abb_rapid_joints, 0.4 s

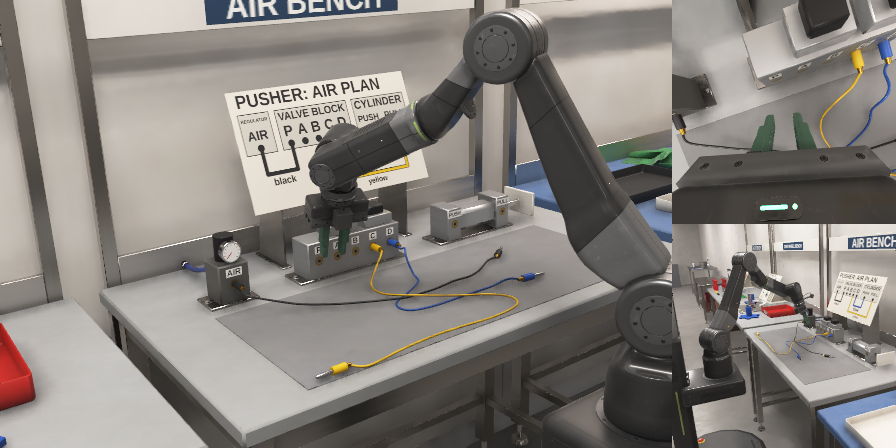R joints -27 40 76 -17 50 51, 651 180 90, 33 -8 -94, -24 -97 0, 26. Torso joints 363. Base. Camera -533 928 583, 80 -51 -30, -55 -83 -5
MoveAbsJ [-27.4,39.7,75.8,-16.9,50.3,50.7], vmax, fine, tool0;
g_MoveTo 25.6;
Set_torso [363.1];
Set_base [0.0,0.0,0.0];

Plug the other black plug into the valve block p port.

MoveAbsJ [-18.1,35.3,84.2,-19.1,47.8,56.5], vmax, fine, tool0;
Set_base [0.1,0.0,0.0];
